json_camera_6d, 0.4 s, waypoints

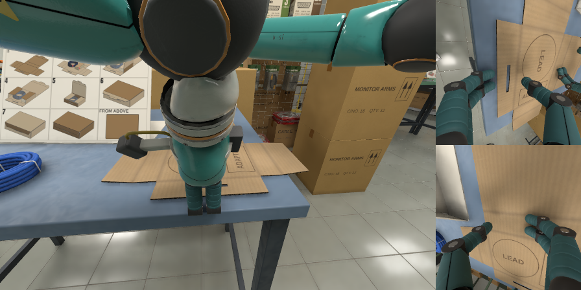R -55 -43 470, -39 83 40, 92 31 25, 55, tips 0 -36 146, 12 36 147, -12 36 146. L -22 58 278, -4 54 84, -7 -84 54, 44, tips 0 31 146, 12 -31 146, -12 -30 146. Base. Head -25 27. Camera 1068, 0 -89 -45
{"right": {"position": [-0.055, -0.043, 0.470], "rotation": [-0.082, -0.466, 0.881, 0.917, 0.312, 0.250], "gripper": 0.055, "thumb": [0.000, -0.036, 0.146], "index": [0.012, 0.036, 0.147], "middle": [-0.012, 0.036, 0.146]}, "left": {"position": [-0.022, 0.058, 0.278], "rotation": [-0.997, 0.035, -0.073, -0.069, -0.841, 0.537], "gripper": 0.044, "thumb": [0.000, 0.031, 0.146], "index": [0.012, -0.031, 0.146], "middle": [-0.012, -0.030, 0.146]}, "base": [0.000, 0.000, 0.000], "head": [-0.435, 0.473]}

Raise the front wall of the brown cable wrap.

{"right": {"position": [-0.053, -0.031, 0.477], "rotation": [-0.082, -0.462, 0.883, 0.914, 0.318, 0.251], "gripper": 0.065, "thumb": [0.000, -0.037, 0.146], "index": [0.012, 0.044, 0.148], "middle": [-0.012, 0.047, 0.148]}, "left": {"position": [-0.023, 0.062, 0.281], "rotation": [-0.997, 0.035, -0.073, -0.068, -0.839, 0.540], "gripper": 0.045, "thumb": [0.000, 0.031, 0.146], "index": [0.012, -0.031, 0.146], "middle": [-0.012, -0.031, 0.147]}, "base": [0.000, 0.000, 0.000], "head": [-0.436, 0.473]}
